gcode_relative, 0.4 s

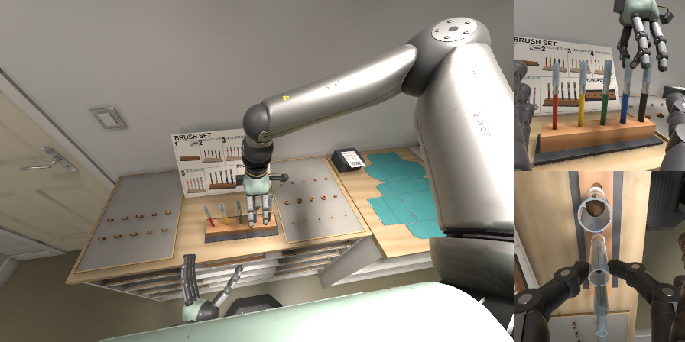R 440 -47 202, -1 4 -100, -100 -1 1, 14, tips 0 -17 144, 23 78 145, 0 14 146, -23 82 144. L 268 94 164, 90 -32 31, -33 -94 0, 126, tips 0 76 145, 23 -74 147, 0 -74 147, -23 -74 147. Base. Head -8 48. Camera 129 -11 703, 66 -9 -74, -14 -99 0

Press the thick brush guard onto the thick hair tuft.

T1 G91 G1 X0.4 Y-0.5 Z3.2 A0.0 B0.0 C0.0 S0.4
T1 M100 (thumb) 0.0 -3.9 1.0
T1 M100 (middle) 0.0 7.2 2.7
T1 M100 (ring) 0.0 -1.2 0.1
